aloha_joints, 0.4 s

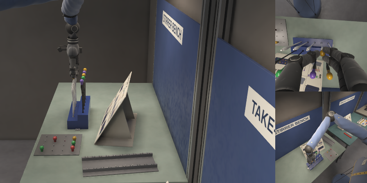R joints 103 7 -114 103 -65 8 112, 670 118 253, 0 0 -100, 30 96 0, 6, tips 0 -15 177, 15 13 177, -15 14 178. Torso joints 912. Base. Camera 268 -1819 866, 36 87 -34, 93 -37 3
[1.806, 0.128, -1.991, 1.797, -1.142, 0.143, 1.950, 0.04, 0.000, -0.015, 0.177, 0.015, 0.013, 0.177, -0.015, 0.014, 0.178, 0.912, 0.000, 0.000, 0.000]

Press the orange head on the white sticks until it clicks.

[1.806, 0.134, -1.993, 1.793, -1.142, 0.145, 1.940, 0.05, 0.000, -0.016, 0.177, 0.015, 0.015, 0.178, -0.015, 0.016, 0.178, 0.912, 0.000, 0.000, 0.000]
